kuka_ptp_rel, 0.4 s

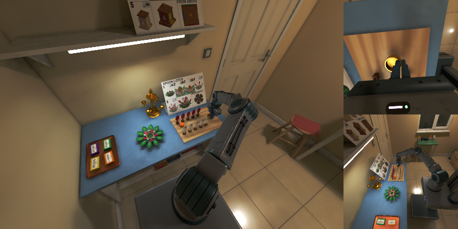R joints 67 75 43 63 -50 60 -114, 507 -483 858, 0 0 -100, -100 -3 0, 4. Torso joints 614. Base. Camera -3 116 1627, 63 -28 -72, -41 -91 0

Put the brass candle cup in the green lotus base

PTP_REL {A1 1.54, A2 -9.93, A3 3.20, A4 12.54, A5 0.94, A6 0.46, A7 7.86}
GRIP(0.0)
